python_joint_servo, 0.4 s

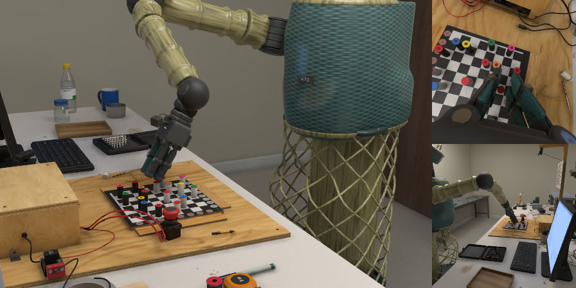R joints 107 25 56 102 -111 -67 -73, 825 -67 71, 46 -20 -87, -39 -92 0, 21. Torso joints 630. Camera 1755 967 562, -72 -63 -29, -66 75 1
arm.servo_j([1.876, 0.430, 0.985, 1.785, -1.941, -1.177, -1.271])
arm.gripper.move(0.021)
torso.move(0.630)

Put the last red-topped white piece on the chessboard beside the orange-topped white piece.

arm.servo_j([1.929, 0.452, 1.017, 1.873, -1.910, -1.234, -1.243])
arm.gripper.move(0.061)
